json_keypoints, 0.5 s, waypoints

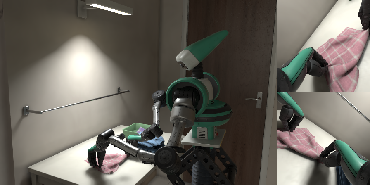R 386 110 852, 33 8 -94, 95 -5 32, 0, tips 16 41 124, 22 51 126, 7 50 126, -12 47 122, -28 49 109. L 463 292 836, 4 -1 -100, -87 49 -4, 0, tips 14 -35 124, 21 -48 125, 3 -48 125, -13 -47 122, -28 -49 109. Base. Camera -242 1321 1414, 42 -90 -15, -91 -42 1
{"right": {"points": [347.1, 99.9, 964.6, 376.7, 110.2, 848.4, 395.6, 109.2, 854.8], "thumb": [16.1, 40.9, 124.1], "index": [22.0, 51.4, 126.0], "middle": [6.8, 49.6, 125.8], "ring": [-12.3, 46.9, 121.8], "little": [-27.9, 48.7, 109.2]}, "left": {"points": [458.8, 292.9, 956.0, 454.3, 296.5, 835.7, 471.6, 286.6, 836.4], "thumb": [14.4, -34.9, 124.1], "index": [21.3, -48.4, 125.0], "middle": [3.4, -48.3, 125.2], "ring": [-12.6, -46.9, 121.7], "little": [-27.5, -49.0, 109.5]}, "base": [0.0, 0.0, 0.000]}

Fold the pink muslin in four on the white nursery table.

{"right": {"points": [349.8, 99.7, 971.9, 379.5, 110.0, 855.7, 398.4, 109.1, 862.1], "thumb": [20.4, 78.5, 102.3], "index": [18.7, 29.1, 114.5], "middle": [4.8, 37.9, 119.4], "ring": [-12.3, 47.1, 121.8], "little": [-27.9, 49.4, 109.1]}, "left": {"points": [460.1, 293.6, 972.1, 455.8, 297.0, 851.8, 473.2, 287.1, 852.6], "thumb": [16.3, -50.5, 119.0], "index": [20.3, -39.4, 121.0], "middle": [4.0, -44.0, 123.1], "ring": [-12.6, -46.8, 121.7], "little": [-27.6, -48.9, 109.5]}, "base": [-0.1, 0.1, 0.000]}
